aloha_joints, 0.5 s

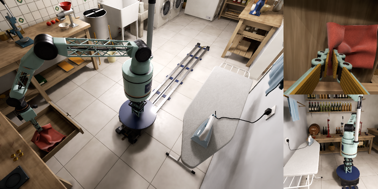R joints 120 69 70 15 40 -41, -406 -872 706, 13 -11 -98, 99 -1 14, 8. Torso joints 154. Base. Camera 633 -851 1864, -36 53 -76, 81 58 2
[2.094, 1.212, 1.223, 0.270, 0.695, -0.717, 0.05, 0.154, 0.000, 0.000, 0.000]

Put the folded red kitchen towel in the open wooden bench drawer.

[2.204, 1.334, 1.048, 0.409, 0.771, -0.912, 0.02, 0.154, 0.000, 0.000, 0.000]
